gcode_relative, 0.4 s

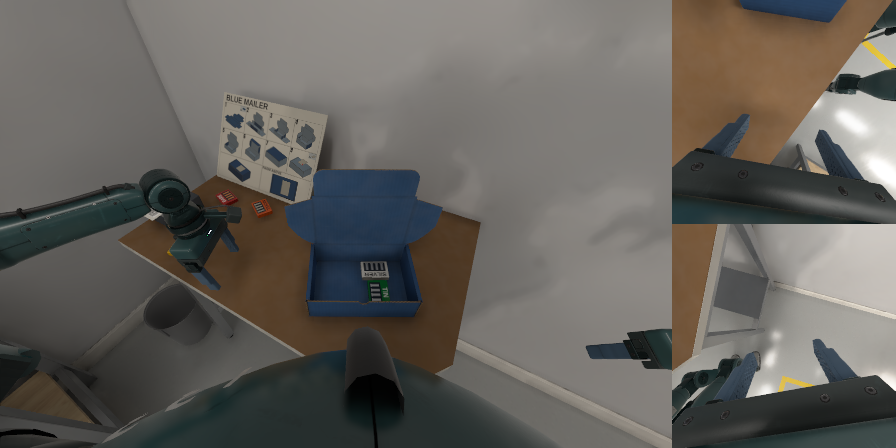R 301 -457 121, 27 3 -96, 10 -99 0, 78. L 409 290 108, 0 -16 -99, -100 1 0, 92. Base. Camera 109 8 574, 70 7 -71, 10 -99 0

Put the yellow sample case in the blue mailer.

M100 (base) 35.4 56.6 0.1
